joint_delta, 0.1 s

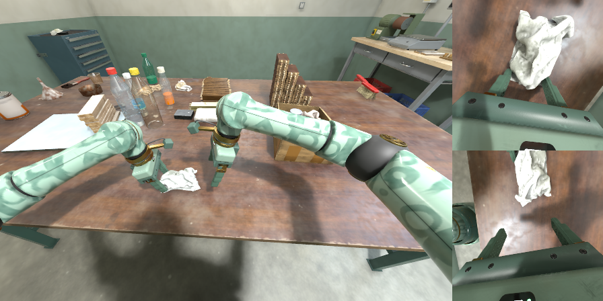R joints 93 10 -79 87 118 -100 4, 497 61 883, -7 29 -96, 98 21 -1, 93. L joints 64 53 -54 110 110 -106 5, 494 238 815, 5 -22 -97, -98 -22 0, 64. Torso joints 221. Camera 200 4 1258, 72 4 -70, 6 -100 0

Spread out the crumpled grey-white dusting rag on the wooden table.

R439498548462480551400489 L491500498500486505494501
